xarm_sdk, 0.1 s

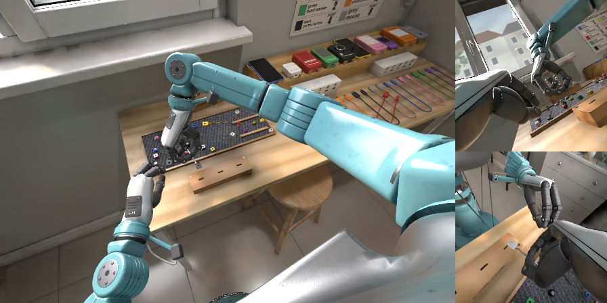R 503 -117 49, -31 -25 -92, -14 97 -22, 0, tips 18 39 107, 19 52 108, 7 45 65. L 484 -27 59, 64 -49 -59, -60 15 -78, 2, tips 15 -38 124, 21 -55 125, 4 -56 125. Base. Camera 166 -36 523, 52 -29 -80, -49 -87 0
right.set_servo_cartesian([503.3, -116.8, 48.6, -166.5, -19.5, -176.4])
right.set_gripper_position(0)
right.move_thumb(17.8, 38.9, 106.6)
right.move_index(19.1, 51.6, 108.3)
right.move_middle(6.9, 44.7, 64.8)
left.set_servo_cartesian([484.5, -26.6, 59.4, -126.8, -11.7, -118.6])
left.set_gripper_position(20)
left.move_thumb(14.9, -38.2, 124.2)
left.move_index(21.0, -55.3, 125.3)
left.move_middle(4.2, -55.6, 125.4)
base.move(0.0, 0.0, 0.0)

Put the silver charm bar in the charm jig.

right.set_servo_cartesian([503.3, -116.8, 50.6, -166.5, -19.5, -176.4])
right.move_thumb(18.4, 43.0, 104.6)
right.move_index(19.8, 47.6, 105.9)
right.move_middle(6.9, 44.8, 64.6)
left.set_servo_cartesian([484.5, -26.5, 59.5, -126.8, -11.6, -118.6])
left.set_gripper_position(21)
left.move_thumb(14.6, -38.5, 124.3)
left.move_index(21.0, -55.5, 125.4)
left.move_middle(4.3, -55.9, 124.9)
base.move(0.1, -0.2, 0.0)
